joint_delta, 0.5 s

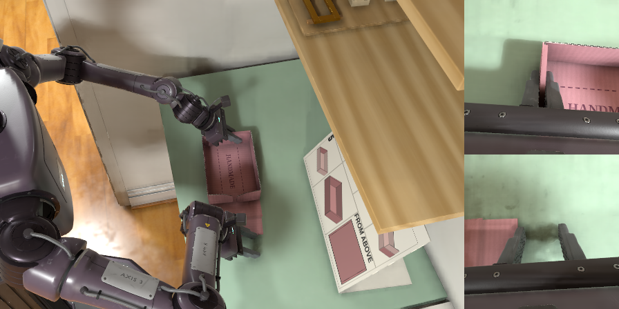R joints 73 40 -110 105 -45 -62 -25, 521 -174 16, 66 -18 -73, -26 -96 0, 45. L joints 30 42 -48 93 -28 -40 -110, 609 166 26, 65 -17 -74, -25 -97 0, 6. Torso joints 760. Base. Camera 260 -675 1215, 21 54 -81, 93 -36 1

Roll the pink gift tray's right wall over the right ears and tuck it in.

R500489574518368505571501 L492500488494534511484499 T499 B500500500
